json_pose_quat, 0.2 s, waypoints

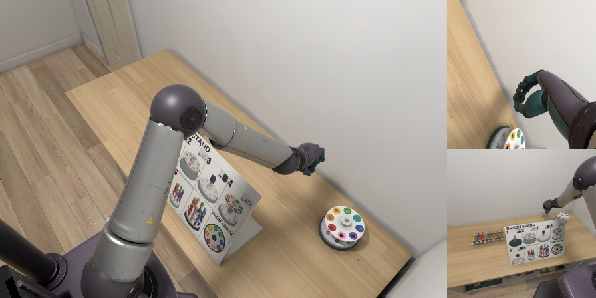R 696 -1 1004, 29 -29 -91, 89 43 15, 19, tips 15 29 124, 24 63 125, 7 63 125, -10 43 56, -22 42 50. Base. Camera 114 -273 1836, 39 48 -79, 78 -63 0
{"arm": {"position": [0.696, -0.001, 1.004], "rotation": [0.207, 0.530, 0.821, -0.045], "gripper": 0.019, "thumb": [0.015, 0.029, 0.124], "index": [0.024, 0.063, 0.125], "middle": [0.007, 0.063, 0.125], "ring": [-0.010, 0.043, 0.056], "little": [-0.022, 0.042, 0.050]}, "base": [0.000, 0.000, 0.000]}

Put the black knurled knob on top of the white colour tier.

{"arm": {"position": [0.698, -0.084, 0.995], "rotation": [0.159, 0.725, 0.666, -0.071], "gripper": 0.005, "thumb": [0.016, 0.045, 0.120], "index": [0.022, 0.055, 0.122], "middle": [0.005, 0.054, 0.121], "ring": [-0.010, 0.043, 0.055], "little": [-0.021, 0.041, 0.051]}}
